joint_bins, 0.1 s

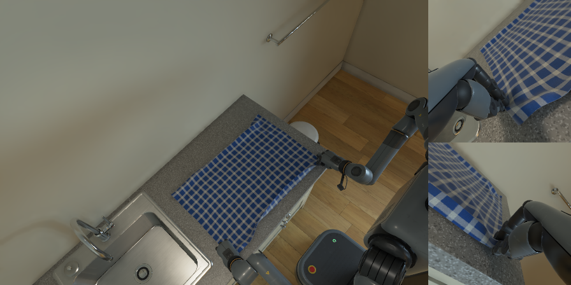R joints 43 63 -103 127 -26 -83 115, 434 -151 940, 38 -12 -92, 92 -4 39, 0, tips 15 42 125, 24 51 125, 6 53 126, -13 47 121. L joints -19 41 12 114 50 -52 -7, 478 452 956, 15 -3 -99, -98 12 -15, 0, tips 13 -44 123, 23 -47 124, 6 -51 126, -13 -47 121. Torso joints 782. Camera 250 567 2276, 42 -30 -86, -71 -70 -11

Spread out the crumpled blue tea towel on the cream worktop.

127 128 128 127 126 127 129 0 128 128 128 128 128 128 128 128 128 128 128 128 128 128 128 128 128 127 129 0 128 128 128 128 128 128 128 128 128 128 128 128 128
